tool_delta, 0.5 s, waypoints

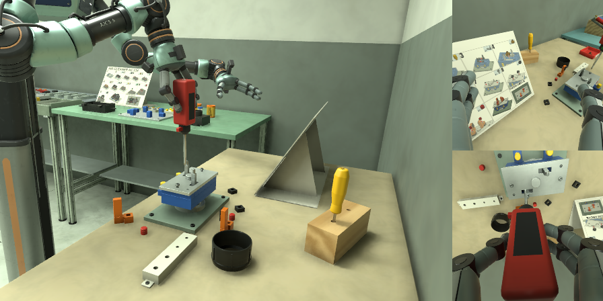R -98 120 794, 35 93 -12, 44 -5 90, 36, tips 0 -27 145, 12 26 146, -12 26 146. L 53 131 1155, 39 31 -86, -91 1 -41, 126, tips 0 75 145, 12 -74 147, -12 -74 147. Base. Camera 418, 1 28 96, 100 -5 0

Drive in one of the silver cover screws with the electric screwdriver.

R506463520507501510485t500528489i500477492m500477492 L500499500t500500500 B500500500
